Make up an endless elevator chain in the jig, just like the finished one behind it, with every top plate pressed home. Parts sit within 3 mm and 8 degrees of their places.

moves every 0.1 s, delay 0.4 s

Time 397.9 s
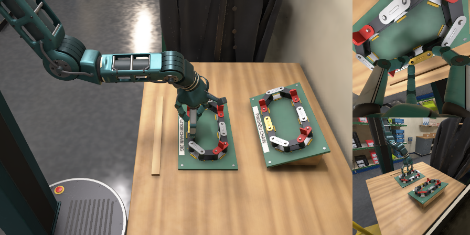C544 R513669426500600502414501450043t500486652i551530652m486508653e431607418

hold
R500501500
R500502500
R500502500
R500502500
hold
R500501500
R500502500
hold
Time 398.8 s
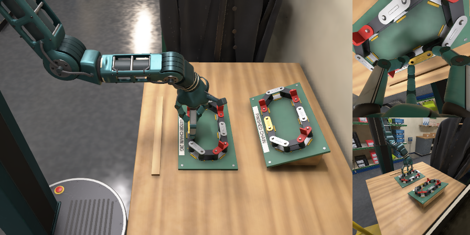C544 R513670426500600502414501450043t500486652i551530652m486508653e431607418

Rt500499500m502499499
Ri498499500m504498498
hold
hold
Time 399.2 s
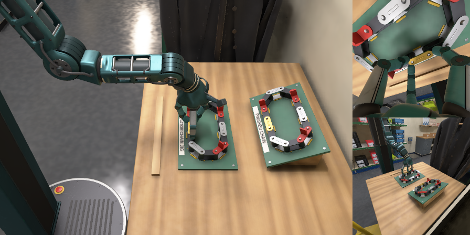C544 R513671426500600502414502450043t500486652i551530652m486508653e431607418

Rt500502499
Rt500503499
hold
hold
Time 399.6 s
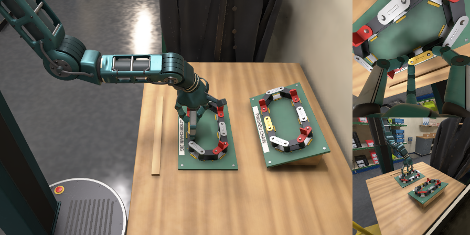C544 R513671426500600502414501450044t500484653i552530652m487508653e432607418

Rt500498500i504502500m498501500
hold
Ri504503500
Rt500498500i504502500m498501500
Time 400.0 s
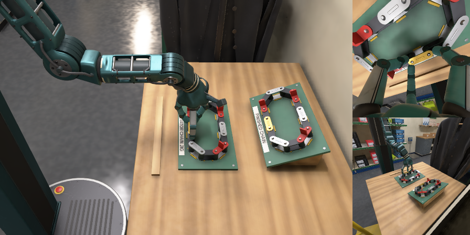C544 R513671426500600502414501450043t500485653i552530652m487508653e431607418

Ri503502500m498501500
Rt500498500
Rt500497500i501500500
Ri499499500
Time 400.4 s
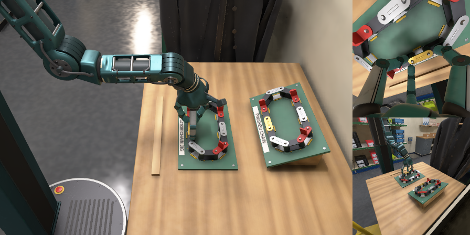C544 R513671426500600502414501450048t500483653i555532652m485509653e431607418

Ri498499500
Ri497498500
Ri496498500
Ri496498501
R500500500
R500499500i499499501
R500497500
R500495500i501501500
R500494500
R500493500t500501500
